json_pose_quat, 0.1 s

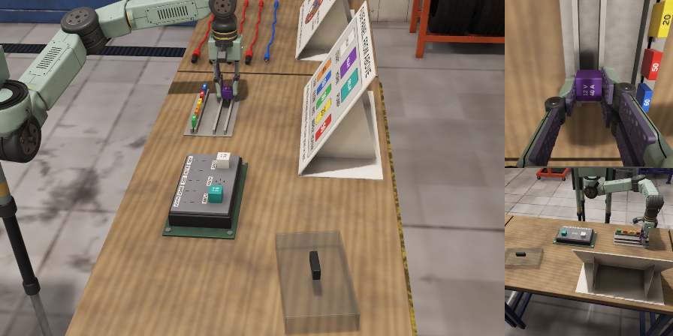R 704 340 926, 0 0 -100, -99 11 0, 27. Base. Camera 771 -1219 1757, 0 82 -58, 100 -1 -2
{"arm": {"position": [0.704, 0.340, 0.926], "rotation": [0.001, 0.667, -0.745, 0.000], "gripper": 0.027}, "base": [0.000, 0.000, 0.000]}

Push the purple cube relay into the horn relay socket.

{"arm": {"position": [0.704, 0.339, 0.936], "gripper": 0.019}}
